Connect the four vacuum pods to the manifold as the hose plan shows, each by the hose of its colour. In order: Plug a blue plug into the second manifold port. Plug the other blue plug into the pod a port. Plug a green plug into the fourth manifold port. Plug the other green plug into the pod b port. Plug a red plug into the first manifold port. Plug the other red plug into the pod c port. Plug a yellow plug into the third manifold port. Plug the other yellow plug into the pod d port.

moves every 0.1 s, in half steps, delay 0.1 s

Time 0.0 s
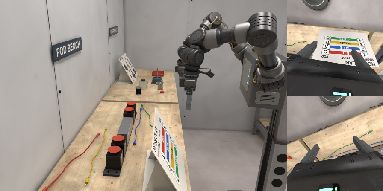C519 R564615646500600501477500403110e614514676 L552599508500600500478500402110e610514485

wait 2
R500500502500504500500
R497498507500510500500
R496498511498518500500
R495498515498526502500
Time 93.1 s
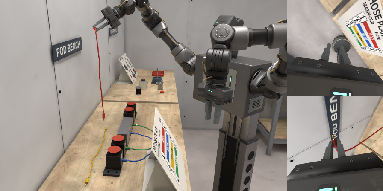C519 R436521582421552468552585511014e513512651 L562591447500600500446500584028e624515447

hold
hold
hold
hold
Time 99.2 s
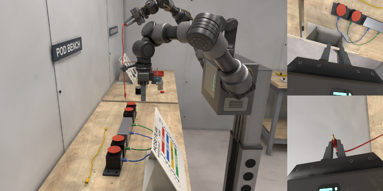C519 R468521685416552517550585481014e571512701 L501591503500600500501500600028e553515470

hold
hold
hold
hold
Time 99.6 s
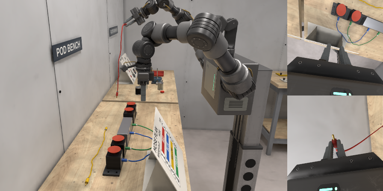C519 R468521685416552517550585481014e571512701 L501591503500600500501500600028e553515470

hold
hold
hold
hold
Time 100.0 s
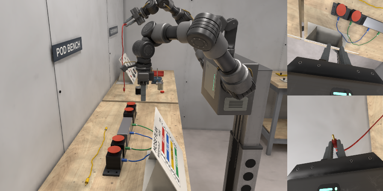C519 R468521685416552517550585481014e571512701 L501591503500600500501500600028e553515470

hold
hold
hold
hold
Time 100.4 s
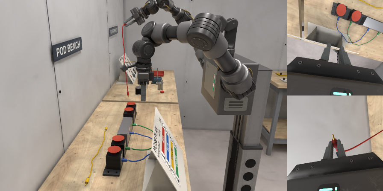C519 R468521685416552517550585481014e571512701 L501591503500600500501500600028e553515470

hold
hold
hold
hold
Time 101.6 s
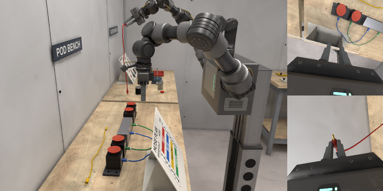C519 R468521685416552517550585481014e571512701 L501591503500600500501500600028e553515470

hold
hold
hold
hold
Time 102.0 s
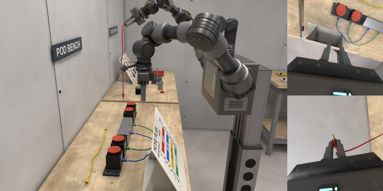C519 R468521685416552517550585481014e571512701 L501591503500600500501500600028e553515470

hold
hold
hold
hold
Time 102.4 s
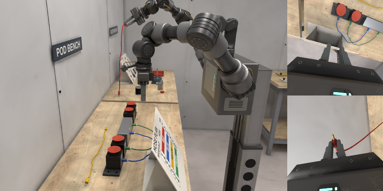C519 R468521685416552517550585481014e571512701 L501591503500600500501500600028e553515470

hold
hold
hold
hold
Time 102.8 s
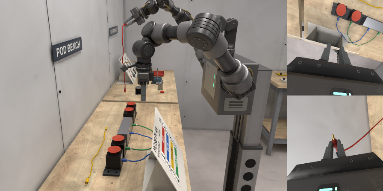C519 R468521685416552517550585481014e571512701 L501591503500600500501500600028e553515470

hold
hold
hold
hold
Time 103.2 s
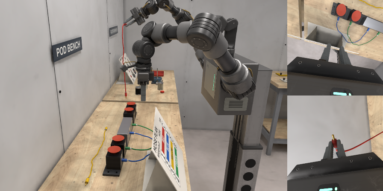C519 R468521685416552517550585481014e571512701 L501591503500600500501500600028e553515470

R502500498500496500500
R506500496500492500500
R508500496502486500500
R512500496502482500500
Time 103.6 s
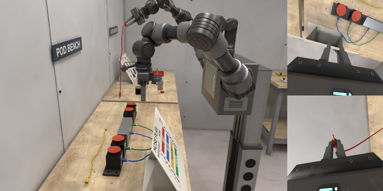C519 R469521684416553514550585483014e572512702 L501591503500600500501500600028e553515470

R516498492502476498500
R518498492500474498500
R518498492502472498500
R518498492502472498500
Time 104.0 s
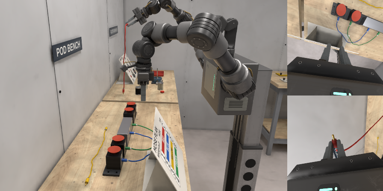C519 R472521683415553502553585492014e575516707 L501591503500600500501500600028e553515470

R518500492502472498500
R518502492502472498500
R518502492504472498500
R520500492504472500500
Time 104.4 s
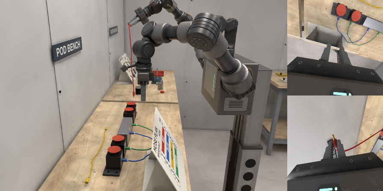C519 R476521682417554485554584505014e577519711 L501591503500600500501500600028e553515470

R520500492504472500500
R520500492504472498500
R520500492506472498500
R520502494506474498500e510498502
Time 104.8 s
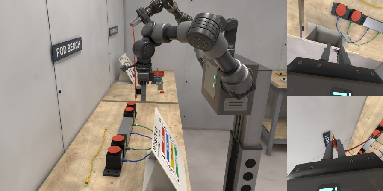C519 R479521680421555472552583517014e578521714 L501591503500600500501500600028e553515470

R520502494508474500500
R522500494508474500500
R524502494510474500500
R524502494512474500500
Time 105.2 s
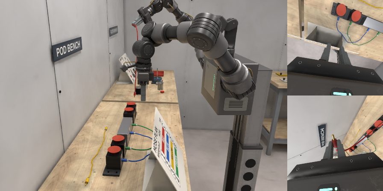C519 R484521679428558460548582532014e580521714 L501591503500600500501500600028e553515470

R524502494514476500500
R524502494516478502500
R522506494518478504500
R522512498518480504500
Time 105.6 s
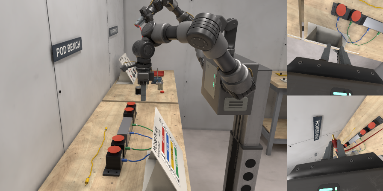C519 R489522678437562453539578550014e581519713 L501591503500600500501500600028e553515470

R522516498518480504500
R522520498520480504500
R520522498520480504500
R520524498518482504500
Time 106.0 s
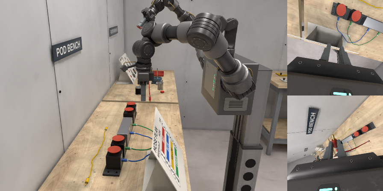C519 R494525678442566453528570565014e583519713 L501591503500600500501500600028e553515470

R522528498518480504500
R522530498518480504500
R518532500518480504500
R514536500516482502500
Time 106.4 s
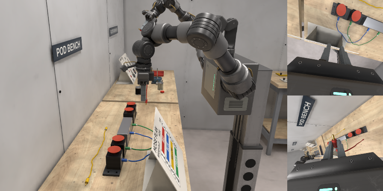C519 R498531677446571454515561577014e585520715 L501591503500600500501500600028e553515470

R512540500514484500500
R510540500512484500500e506510510
R508536502508488498500
R506528502504492498500
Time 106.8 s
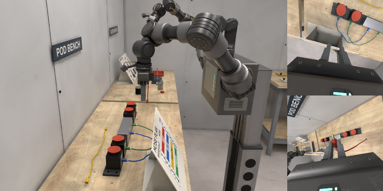C519 R501539677451575456504553585014e586522717 L501591503500600500501500600028e553515470

R504522500502496498500
R502514500502498500500
R500506500
hold
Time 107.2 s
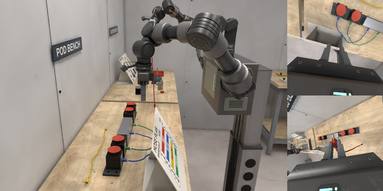C519 R501544678453577456501551586014e586524719 L501591503500600500501500600028e553515470

hold
hold
hold
hold
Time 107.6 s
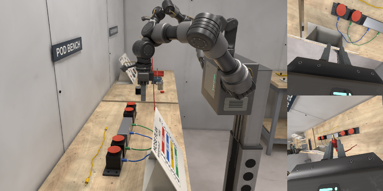C519 R501544678453577456501550586014e586524719 L501591503500600500501500600028e553515470

hold
hold
hold
hold
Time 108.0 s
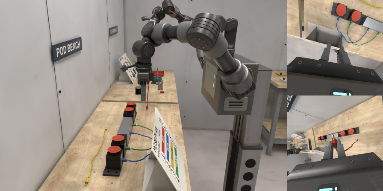C519 R501544678453577456501551586014e586524719 L501591503500600500501500600028e553515470

hold
hold
hold
hold
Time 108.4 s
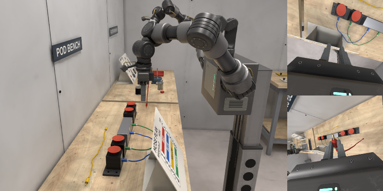C519 R501544678453577456501550586014e586524719 L501591503500600500501500600028e553515470

hold
hold
hold
hold
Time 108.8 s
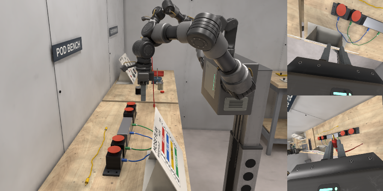C519 R501544678453577456501550586014e586524719 L501591503500600500501500600028e553515470

hold
hold
hold
hold
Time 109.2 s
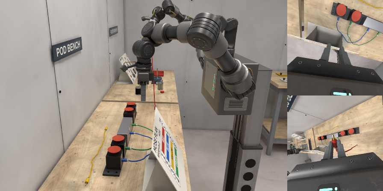C519 R501544678453577456501551586014e586524719 L501591503500600500501500600028e553515470

hold
hold
hold
hold
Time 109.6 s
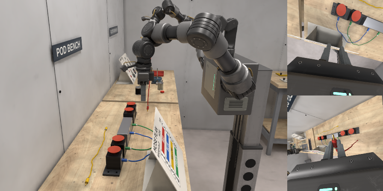C519 R501544678453577456501551586014e586524719 L501591503500600500501500600028e553515470

hold
hold
hold
hold
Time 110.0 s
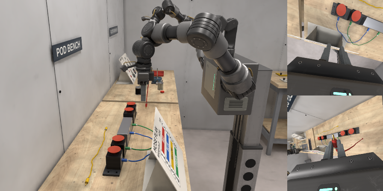C519 R501544678453577456501551586014e586524719 L501591503500600500501500600028e553515470

hold
hold
hold
hold
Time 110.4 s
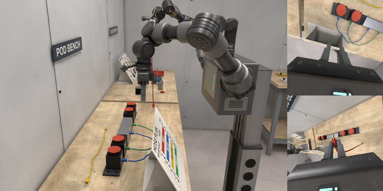C519 R501544678453577456501551586014e586524719 L501591503500600500501500600028e553515470

hold
hold
hold
hold
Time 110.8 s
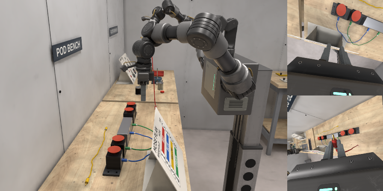C519 R501544678453577456501551586014e586524719 L501591503500600500501500600028e553515470

hold
hold
hold
hold
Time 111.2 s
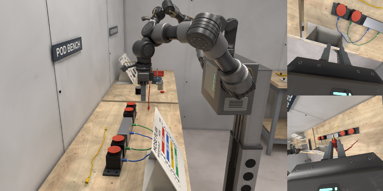C519 R501544678453577456501550586014e586524719 L501591503500600500501500600028e553515470

hold
hold
hold
hold
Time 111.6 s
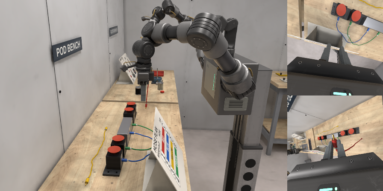C519 R501544678453577456501550586014e586524719 L501591503500600500501500600028e553515470

hold
hold
hold
hold
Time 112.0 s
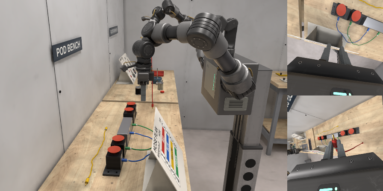C519 R501544678453577456501551586014e586524719 L501591503500600500501500600028e553515470

hold
hold
hold
hold
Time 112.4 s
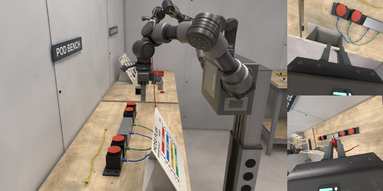C519 R501544678453577456501551586014e586524719 L501591503500600500501500600028e553515470

hold
hold
hold
R502510494502498498500
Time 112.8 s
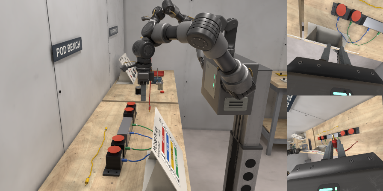C519 R501544678453577456501551586014e586524719 L501591503500600500501500600028e553515470

R502520490504498498500
R500530482506498498500
R500538476506498498500
R500548470508496496500
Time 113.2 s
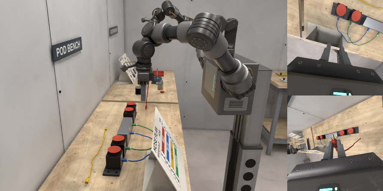C519 R501548676455578457501548588014e585525719 L501591503500600500501500600028e553515470

R498552464512494496500
R498552460512494496500
R498550458512492496500e482492488
R498546454514490494500
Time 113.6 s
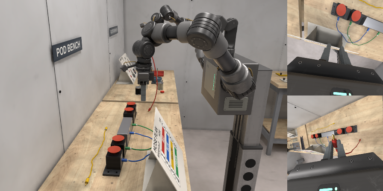C519 R501557670458582462499542591014e581527719 L501591503500600500501500600028e553515470

R498544450514490494500
R498542450514488494500
R498544452514488494500
R498542452512488494500
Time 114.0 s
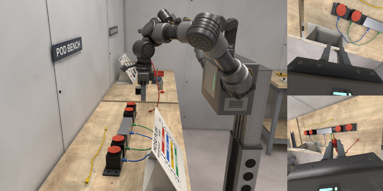C519 R501569658465588468493531595014e575524714 L501591503500600500501500600028e553515470

R498540450512490494500
R500540448512492494500
R500540446510492494500
R500540446508494494500e462486460
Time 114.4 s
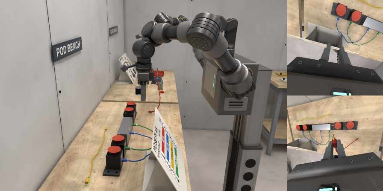C519 R500578648471592474487523597014e567520707 L501591503500600500501500600028e553515470

R500540448506496492500
R498540448506498494500
R498540446504500494500
R496538444504500494500
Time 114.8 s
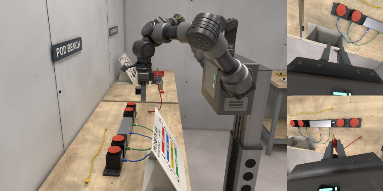C519 R500586636476595479485518597014e558518698 L501591503500600500501500600028e553515470

R496536446504500494500
R498538442504500494500
R500540442504500494500
R498538442502500494500e462502444
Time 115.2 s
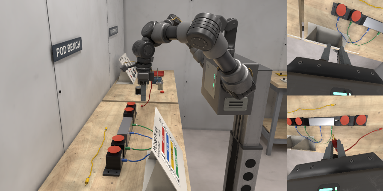C519 R499595624481596482486516598014e548519687 L501591503500600500501500600028e553515470

R496534444502502494500
R496536446502502494500
R494540446502500496500
R494542446502500496500
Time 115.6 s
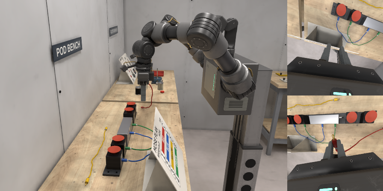C519 R499603612485598484488514598014e540520675 L501591503500600500501500600028e553515470

R494540448502502496500
R496540448502502494500
R496542448502502496500
R496542452502502496500
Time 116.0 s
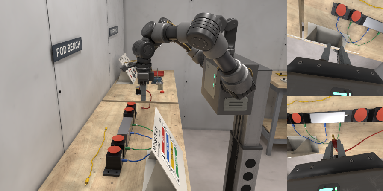C519 R497612601489598486489512599014e532525663 L501591503500600500501500600028e553515470

R496542456502502496500
R492542454502504496500
R490542450502504496500
R490540448502506496500
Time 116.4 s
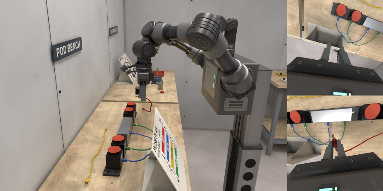C519 R496620592492599488491511599014e526531652 L501591503500600500501500600028e553515470

R490538448502506496500e486526440
R492538450500508496500
R492540452500508496500
R492544452500510496500
